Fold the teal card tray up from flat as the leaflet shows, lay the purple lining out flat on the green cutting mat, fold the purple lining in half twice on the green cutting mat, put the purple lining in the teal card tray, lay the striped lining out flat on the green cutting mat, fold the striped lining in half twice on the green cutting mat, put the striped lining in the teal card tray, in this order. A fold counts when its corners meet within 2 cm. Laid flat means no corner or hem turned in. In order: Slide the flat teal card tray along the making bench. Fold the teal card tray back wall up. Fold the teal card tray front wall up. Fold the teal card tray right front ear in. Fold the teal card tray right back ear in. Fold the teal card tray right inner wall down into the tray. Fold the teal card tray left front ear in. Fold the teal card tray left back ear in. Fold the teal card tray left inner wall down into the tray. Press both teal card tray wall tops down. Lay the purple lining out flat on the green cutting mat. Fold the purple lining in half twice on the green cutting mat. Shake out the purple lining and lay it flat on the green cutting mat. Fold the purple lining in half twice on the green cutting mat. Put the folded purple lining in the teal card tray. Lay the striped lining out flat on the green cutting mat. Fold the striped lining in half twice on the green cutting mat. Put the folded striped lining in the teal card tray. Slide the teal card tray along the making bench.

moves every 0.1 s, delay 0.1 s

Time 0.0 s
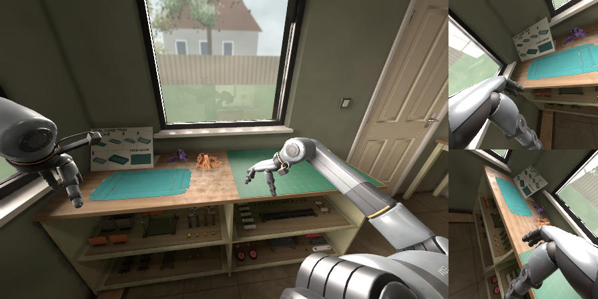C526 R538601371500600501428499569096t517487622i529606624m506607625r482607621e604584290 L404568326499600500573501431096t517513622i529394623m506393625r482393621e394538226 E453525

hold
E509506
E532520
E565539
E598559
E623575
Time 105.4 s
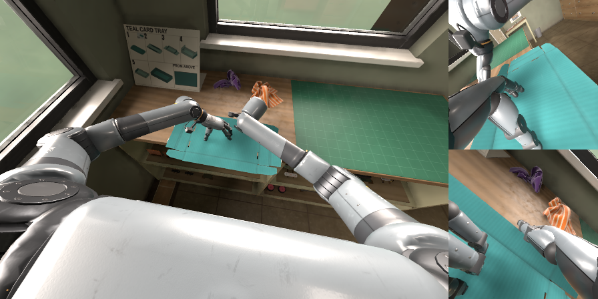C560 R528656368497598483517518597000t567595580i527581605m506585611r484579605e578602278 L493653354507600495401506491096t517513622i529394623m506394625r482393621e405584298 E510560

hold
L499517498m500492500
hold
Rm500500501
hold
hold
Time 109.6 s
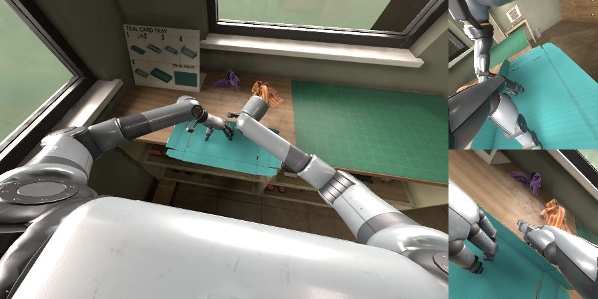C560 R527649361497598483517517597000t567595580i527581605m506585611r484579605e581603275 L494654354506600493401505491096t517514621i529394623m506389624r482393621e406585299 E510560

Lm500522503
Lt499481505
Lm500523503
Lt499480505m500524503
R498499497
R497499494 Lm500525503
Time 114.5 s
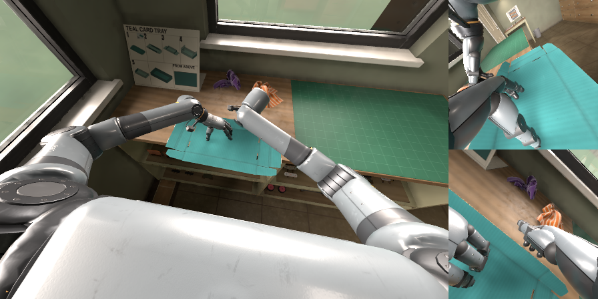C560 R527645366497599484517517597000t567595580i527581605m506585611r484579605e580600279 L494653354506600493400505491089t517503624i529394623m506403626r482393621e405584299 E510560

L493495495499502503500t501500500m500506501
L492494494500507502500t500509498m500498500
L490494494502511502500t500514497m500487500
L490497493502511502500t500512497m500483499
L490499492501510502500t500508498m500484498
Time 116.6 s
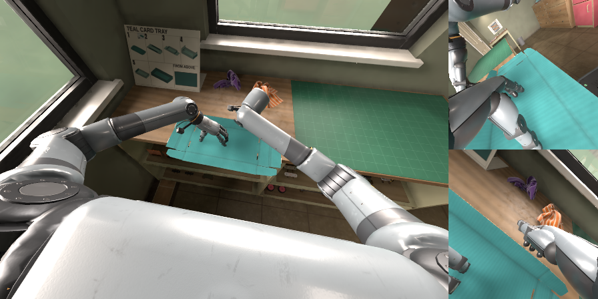C560 R527645366497599484517516597000t567595580i527581605m506585611r484579605e580600279 L488654350505600499401505514096t517514621i529394623m506395624r482393621e403583297 E510560

Lt500498501
Lm500496502
hold
Lm500495502
Lt500497501
hold
Lm500495501
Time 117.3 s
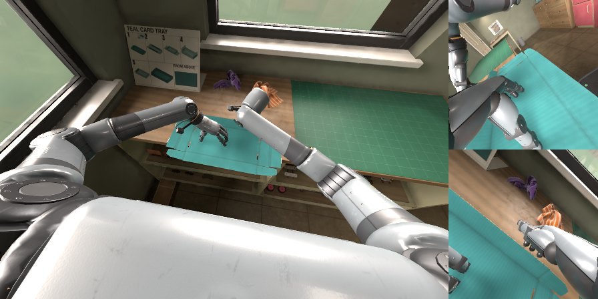C560 R527645366497599484517516597000t567595580i527581605m506585611r484579605e580600279 L488654350505600499401505514096t517513622i529394623m506394625r482393621e403583297 E510560

Lm500494501
R500504504
R497509509499502500500 Lm500494500
R495515513499503500500 L500515500m500493500
R496518510500502500500 Lt500497501
R499517503 Lm500493500
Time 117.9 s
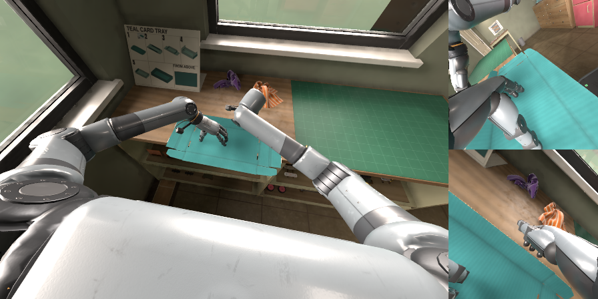C560 R526648369497599483520517597000t567595580i527581605m506585611r484579605e577600281 L488653350505600499401505514096t517513622i529394623m506394625r482393621e403583297 E510560

R500512496
R500506492 L500515499
R500500493
R500497494 Lt499498501m500494500
R499497494
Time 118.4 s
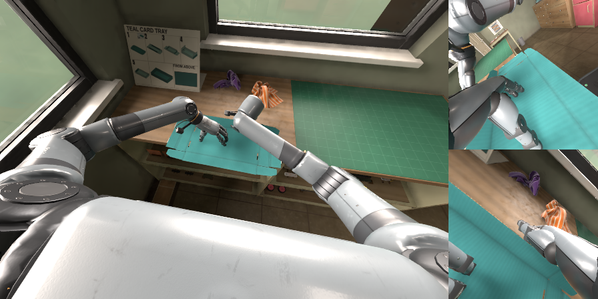C560 R525651365497599484520516597000t567595580i527581605m506585611r484580606e577602278 L487653350505600499401505514096t517513622i529394623m506393625r482393621e403583297 E510560

R499497494i500500499
R499498494
R499499493
R499499492r500497499
R498500492i500498499r500496499 Lm500495500
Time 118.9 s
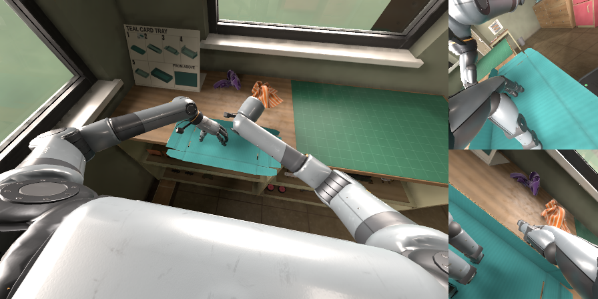C560 R524649361497599484520517597000t567595580i527582605m506585611r484582606e579604276 L487654349505600499401505514096t517513622i529394623m506392625r482393621e403583297 E510560

R498501492 Lm500496500
R498501491r500494499e505502496 Lm500497500
R498502490i500497500 Lt498498501
R497504491i500496500r501493498 Lm500499501
R497505491m500499500 Lt498497501m500500501
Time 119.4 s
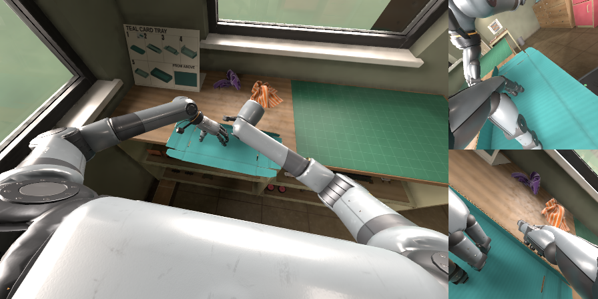C560 R523649356497599484520516597000t567595580i527583605m506586611r484582606e581605273 L487653349504600498401504514096t517514622i529394623m506390624r482393621e402583297 E510560

R496505491r501492498
R497506491i500496499 Lm500501501
R497506492m500498500 Lt498496501m500502501
R498506494m500497500 Lm500503502
R498506495i500499500m500496500
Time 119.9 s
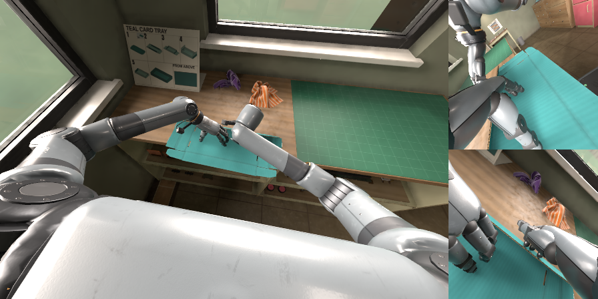C560 R522650353497599485520516597000t567595580i527579604m506587611r484577605e581606271 L488654349504600498401504514096t517514622i529394623m506389623r482393621e403583297 E510560

Rr500497500 Lm500504502
Ri500500501m500494499 Lm500505502
Rm500493499 Lt498495501
Ri500501501r500498501 Lt498494502m500506503
R499506498m500493499 Lt498493502m500506503
Ri500501501 Lt498492502m500507503
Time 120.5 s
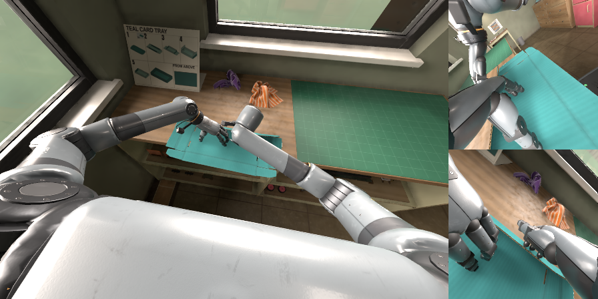C560 R522650352497599485520515597000t567595580i527580605m506586610r484577605e582606271 L488653349504600498401504514096t517514621i529394623m506390624r482393621e403583297 E510560

Ri500501500m500493500r500499501 Lm500508503
Ri500501500m500493500
Ri500501500 Lt499491502m500509503
Rm500493500r500500501 Lt499491503m500510503
Rm500492500 Lt499490503
Rr500501501 Lt499489503m500511503
Lm500511503
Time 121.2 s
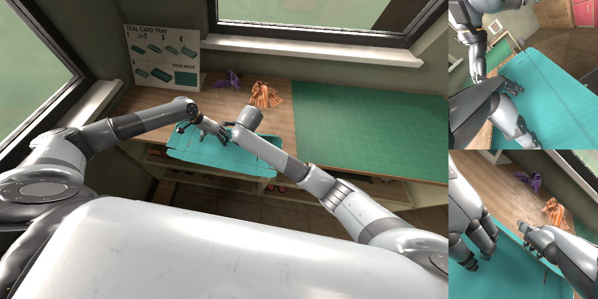C560 R522650352498599485520515597000t567595580i527581605m506586611r484577605e582606271 L488653349504600498401504514096t517514622i529394623m506390624r482393621e403583297 E510560

R499506499 Lm500512503
R500505501r500501500 Lt499489503
R500504504m500491500r500501500 Lm500513503
R501503507 Lm500514503
R501502510 Lt499488503
R502502511m500496500 Lm500515503
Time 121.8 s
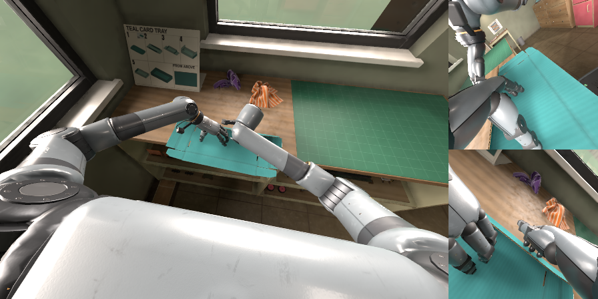C560 R523649354497599485520516597000t567595580i527581605m506582611r484579606e581606272 L488653349504600499401504514096t517513622i529394623m506390624r482393621e403583297 E510560

R502502512m500498500
R502503512 Lm500516504
R502503511m500500501
R502504510m500501501 Lt499487503m500517503
R502503509m500502501
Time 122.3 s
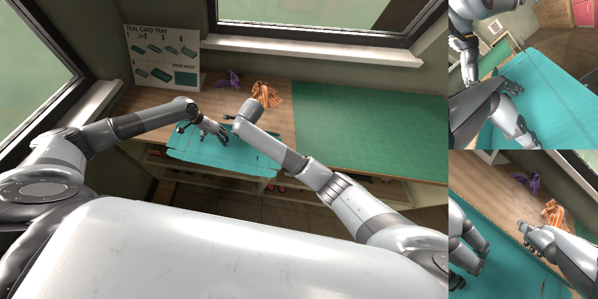C560 R524649359497599484520516597000t567595580i527581605m506579610r484579606e580604275 L488653349504600499401505514096t517513622i529394623m506391624r482393621e403583297 E510560

Rm500502500 Lm500517503
Rm500503500 Lm500517503
Rm500503500r500500499 Lm500517503
Rm500503500 Lm500518503
hold
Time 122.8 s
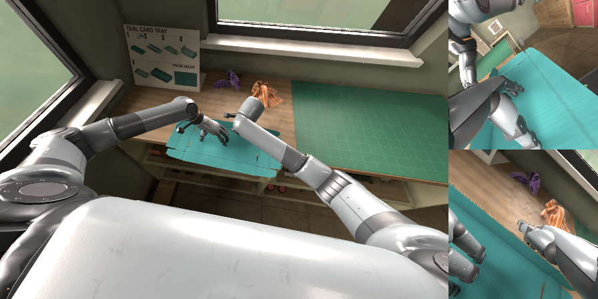C560 R524649361497599484520517597000t567595580i527581605m506583611r484579606e579604276 L488653349504600499401505514096t517512622i529394623m506391624r482393621e403583297 E510560

Rr500499500 Lt500488503
Ri500500499
Lm500519502
hold
Rr500498500
Lt500489502m500519502
hold
Lt500490502
Rr500499499 L495515500t500490502
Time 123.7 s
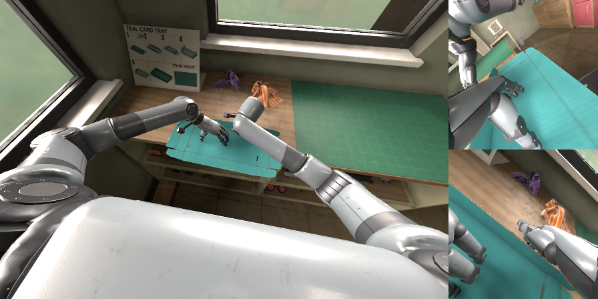C560 R524649361497599484520517597000t567595580i527581604m506585611r484579606e579604276 L488653349504600499401505514096t517512622i529394623m506392624r482393621e403583297 E510560

Lt500492502
Ri500500501 Lt500493502m500519503
Lt500495501
Lt500496500
hold
L495516500
Rr500498500 Lt500494502
Lt500494502
R500501502
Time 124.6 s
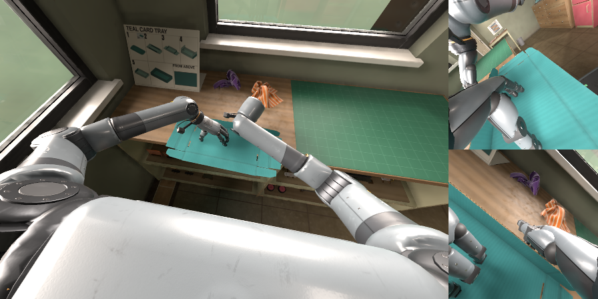C560 R524649361497599484520517597000t567595580i527581605m506585611r484579605e579604276 L488653349504600499401505514096t517513621i529394623m506393624r482393621e403583297 E510560

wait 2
Lt500494501
Lt500495501
hold
R499502501 Lt500494501
R498501498500501500500
R498500495500502500500
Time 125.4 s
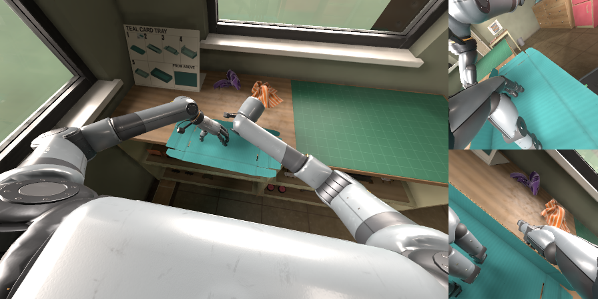C560 R524649360497599484520517597000t567595580i527582605m506585611r484579606e579604276 L488653349505600499401505515096t517513621i529394623m506393625r482393621e403583297 E510560

R497500492i500499499
R497501490
R497503489
R497504489r500495499e504502495
R497505489
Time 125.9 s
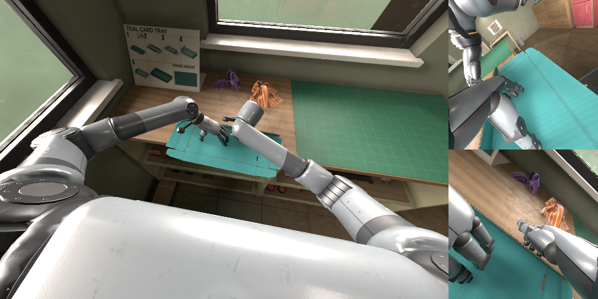C560 R523649355496599484521516596000t567595580i527581604m506586611r484581606e580605273 L488653349504600499401505515096t517513621i529394623m506393625r482393621e403583297 E510560

R497507489
R497508490m500497499r501494499
R497508491
R498508492m500494499
R498509492
